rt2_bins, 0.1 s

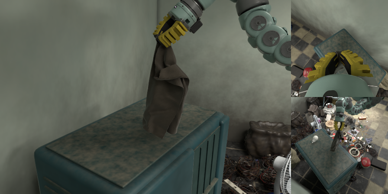R 490 -435 336, 65 -26 -71, -13 -96 23, 4. Camera 867 180 427, -44 -83 -34, -88 47 0

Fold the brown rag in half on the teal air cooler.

0 134 131 123 130 127 127 239
